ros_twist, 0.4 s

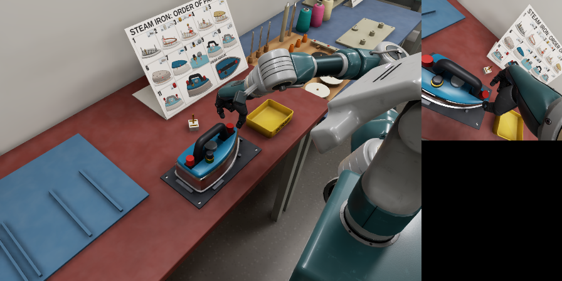R 419 -246 127, 0 0 -100, 99 -14 0, 26, tips 15 18 124, 15 75 126, 6 43 75, -10 41 66, -21 39 59. Base. Camera 113 308 707, 38 -57 -72, -83 -56 0

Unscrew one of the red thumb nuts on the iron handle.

twist: {linear: {x: 0.000, y: -0.003, z: -0.025}, angular: {x: 0.00, y: 0.00, z: 0.00}}
gripper: {position: 0.026}
thumb: {thumb_x: 0.000, thumb_y: 0.000, thumb_z: 0.000}
index: {index_x: 0.000, index_y: 0.000, index_z: 0.000}
middle: {middle_x: 0.000, middle_y: 0.000, middle_z: 0.000}
ring: {ring_x: 0.000, ring_y: 0.000, ring_z: 0.000}
little: {little_x: 0.000, little_y: 0.000, little_z: 0.000}
cmd_vel: {linear: {x: 0.000, y: 0.000}, angular: {z: 0.000}}
